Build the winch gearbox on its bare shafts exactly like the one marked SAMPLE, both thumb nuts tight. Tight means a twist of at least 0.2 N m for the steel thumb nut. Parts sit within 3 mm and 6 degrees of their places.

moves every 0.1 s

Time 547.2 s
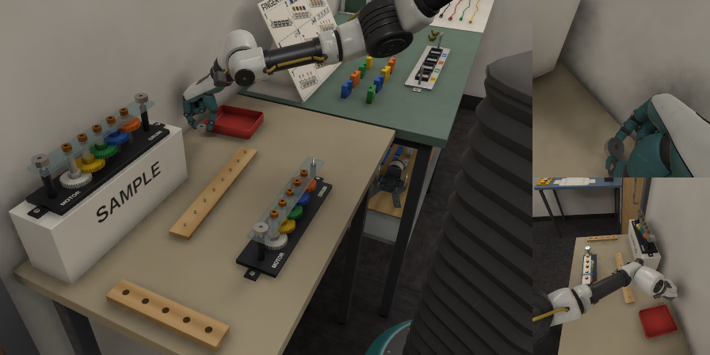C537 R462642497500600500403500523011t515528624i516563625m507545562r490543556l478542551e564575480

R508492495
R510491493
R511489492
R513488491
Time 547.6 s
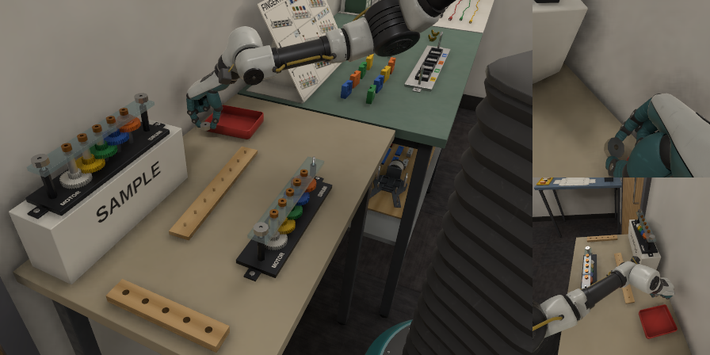C537 R465639494500600500403500523011t515528624i516563625m507545562r490543556l478542551e569576484

R515487490
R518487488t501511497i501490497
R520487486t501513497i501488497
R521487484t502515496i502487496
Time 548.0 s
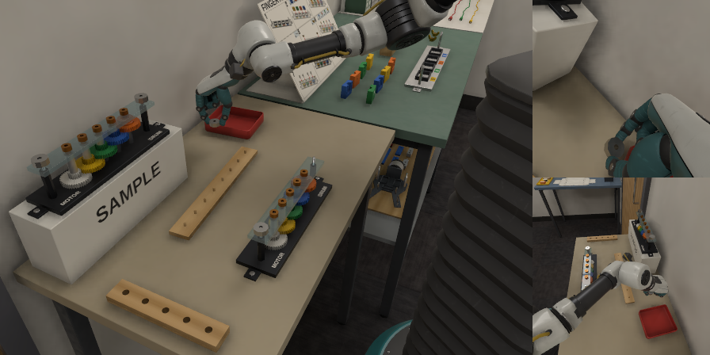C537 R472634490500600501403500523010t515528624i515563625m507545562r490543556l478542551e576575492

R522488482t502516495i503485495
R523489481t502516495i503483494
R525491480t501516495
R526493480
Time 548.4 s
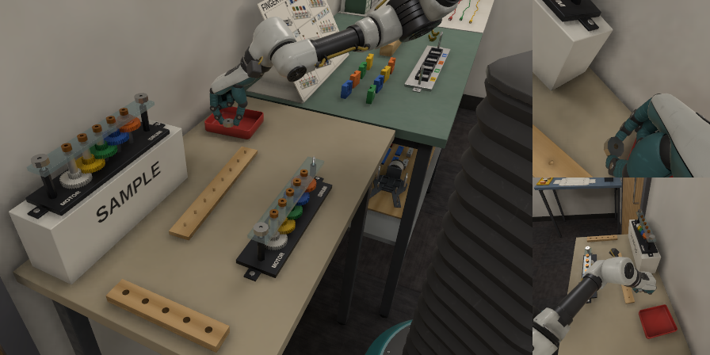C537 R481630482500600500403500523009t515529624i516563625m507545562r490543556l478542551e583573498

R527493479
R528493479
R527494480
R527494479
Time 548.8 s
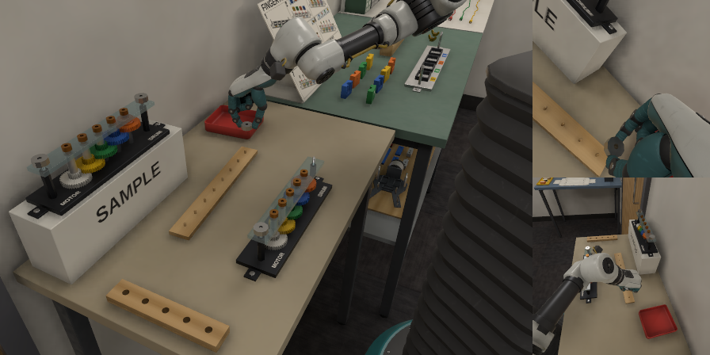C537 R492628474500600500403499523009t515529624i516563625m507545562r490543556l478542551e590572503

R527494478
R526494478500500500500
R526494478
R526494479
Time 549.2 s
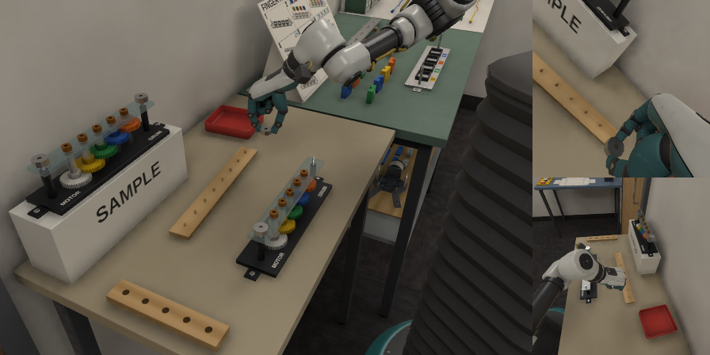C537 R502626467499600500403499523009t515529624i516563625m507545562r490543556l478542551e597574503

R525495480
R524496481
R523498482
R522499482
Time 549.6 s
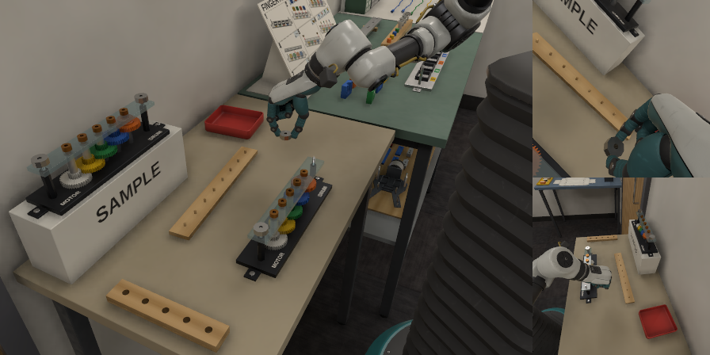C537 R514625458499600500403499523009t515529624i516563625m507545562r490543556l478542551e605580498

R520499482
R519499483
R517499485
R515500487
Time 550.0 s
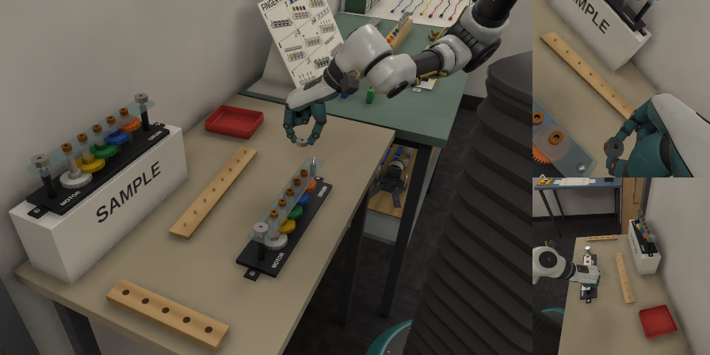C537 R522624452499600500403499523009t515529624i516563625m507545562r490543556l478542551e614588488

R513501489
R511501491
R509500492
R506500494
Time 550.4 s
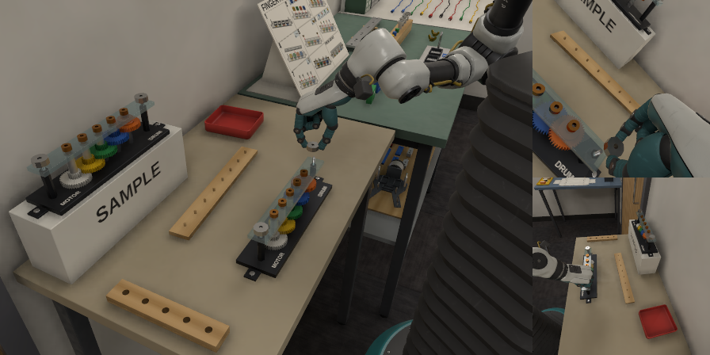C537 R526625448499600500403499523009t515529624i516563625m507545562r490543556l478542551e620591481

R504500495
hold
hold
hold
hold
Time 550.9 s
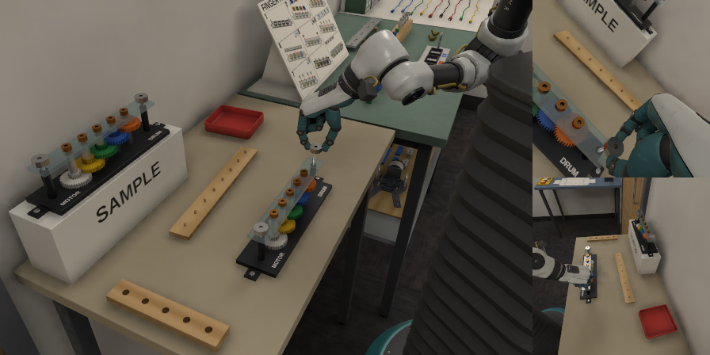C537 R527625447500600500403499523009t515529624i516563625m507545562r490543556l478542551e622592479

hold
R498500498
hold
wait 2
R500499498
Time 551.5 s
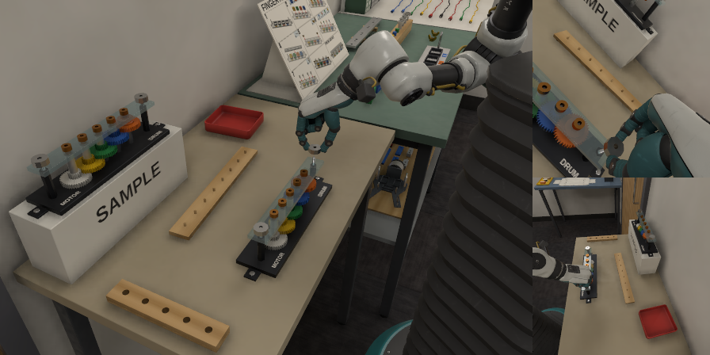C537 R527626447500600500403500523009t515529624i516563625m507545562r490543556l478542551e621592478

R500500498499500501500
R500501498498500501500
R500502498498500501500
R500502498498500502500
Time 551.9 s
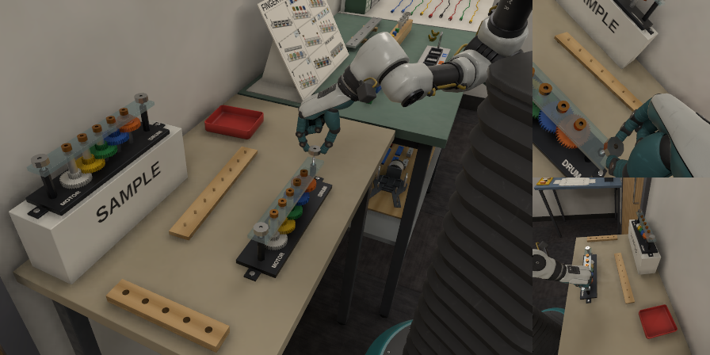C537 R527627447498600498403499523009t515529624i516563625m507545562r490543556l478542551e622592479

R500501498498500502500
R500501498
hold
R499499498
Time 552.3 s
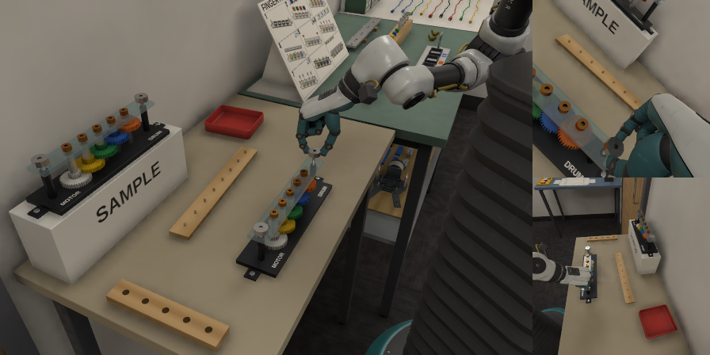C537 R527627446497600496403498523009t515529624i516563625m507545562r490543556l478542551e623591480

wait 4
R500499499
R500500499
hold
R500500499
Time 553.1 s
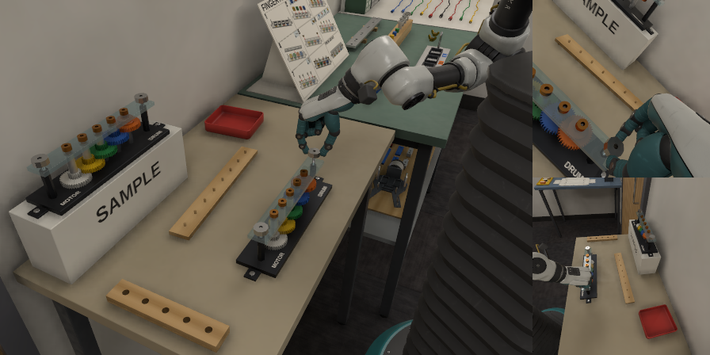C537 R527628446497600496403498523009t515529624i516563625m507545562r490543556l478542551e623591480

R500501499
hold
R500501499
R500501499
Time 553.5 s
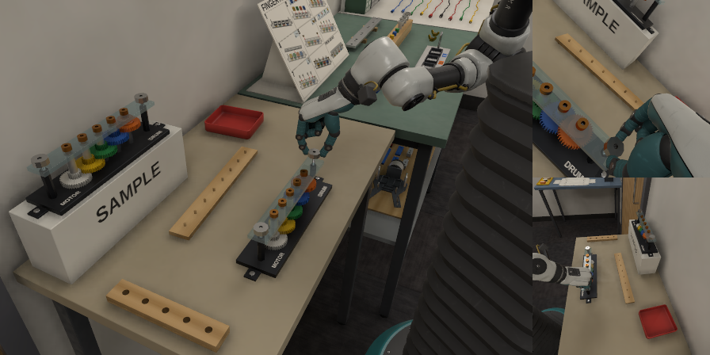C537 R527628447497600496403498523009t515529624i516563625m507545562r490543556l478542551e623591480

R500501499
R500501498
hold
R499500498
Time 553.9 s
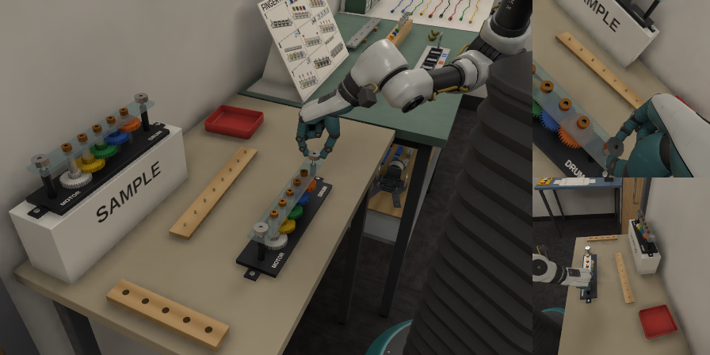C537 R527629447497600496403498523009t515529624i516563625m507545562r490543556l478542551e624591479

R499501498
hold
R500500498t503516495i502484495
hold
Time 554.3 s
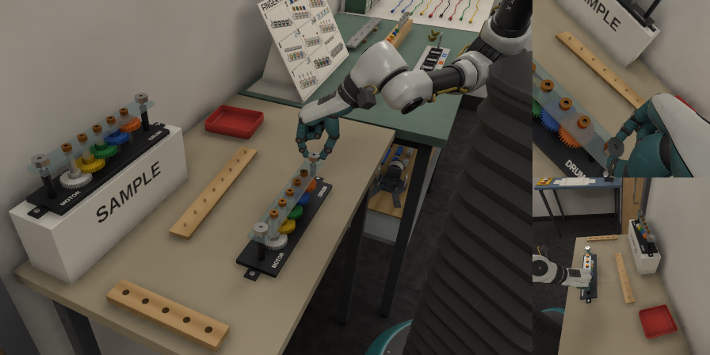C537 R527630447497600496403498523009t514529624i515563625m507545562r490543556l478542551e624592479

R500498499
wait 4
Rt502512497i502488496
Rt501504499i501496499
Rt500499500i500501500
Rt500497500i500503500
Rt500495500i500505500
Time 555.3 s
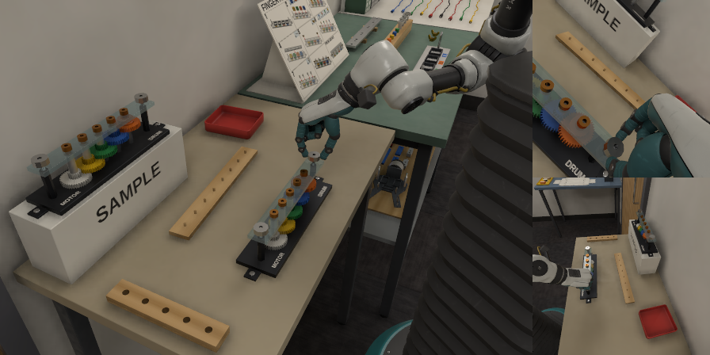C537 R527630447497600496403498523013t515527624i515565625m507545562r490543556l478542551e624591480

Rt501494500i500507500m500499505r500498504l501498503
Rt501496500i500505500m500499506r500499504l500499503
Rt500499500i500502500m500500506r500498507l500499504
Rm499500506l500499502
